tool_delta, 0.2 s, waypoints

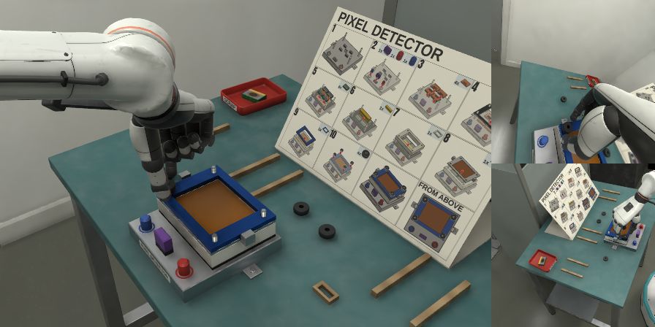R -134 509 662, 1 100 -1, 8 1 100, 21, tips 21 37 176, 21 96 178, 9 62 105, -14 57 94, -30 56 85. Base. Camera 611, -1 59 81, 100 2 0

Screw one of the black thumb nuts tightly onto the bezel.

R500500501500501482499t500500500i500500500m500500500r500500500l500500500 B500500500
